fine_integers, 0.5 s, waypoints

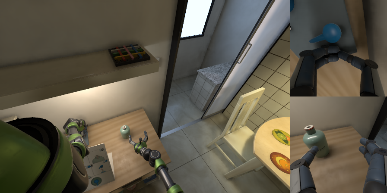R 497 243 107, 79 54 -31, 56 -83 0, 105, tips 0 -62 146, 12 61 147, -12 61 147. L 392 701 11, -7 -2 -100, 94 32 -7, 0, tips 0 7 129, 12 -8 132, -12 -6 130. Base. Camera 109 33 970, 66 25 -71, 36 -93 0
49748,24254,10702,-21933,-6759,-15932,10539,0,-6182,14575,1152,6067,14702,-1152,6067,14702,39180,70070,1081,-17983,-25185,839,0,0,735,12916,1152,-770,13151,-1151,-578,13009,0,0,0

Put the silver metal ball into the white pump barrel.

49766,24254,10701,-21934,-6760,-15931,10573,0,-6206,14571,1152,6149,14667,-1152,6149,14667,40463,65735,12841,-22419,-21311,727,0,0,631,12891,1152,-489,13018,-1152,-652,12988,-16,-7,-2
